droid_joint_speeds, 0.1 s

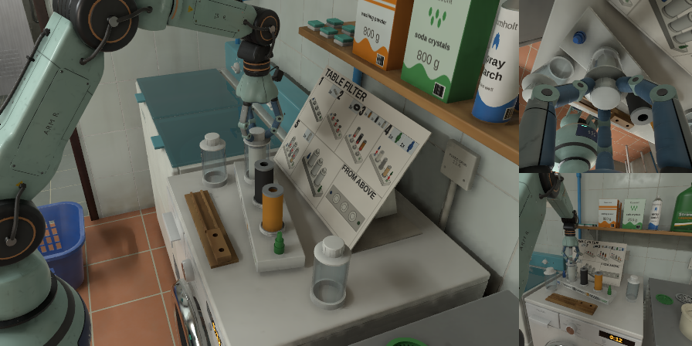R joints -22 22 78 -4 71 108, 494 196 169, 0 0 -100, 9 -100 0, 32, tips 0 -23 146, 21 11 146, -22 11 146. Torso joints 205. Base. Camera 169 -694 659, 29 79 -54, 94 -35 0

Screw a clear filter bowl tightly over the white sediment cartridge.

[0.00, 0.00, 0.00, 0.01, 0.00, 2.15, 0.88, 0.000, 0.000, 0.000, 0.000, 0.000, 0.000, 0.000, 0.000, 0.000, 0.000, 0.000, 0.000, 0.00]
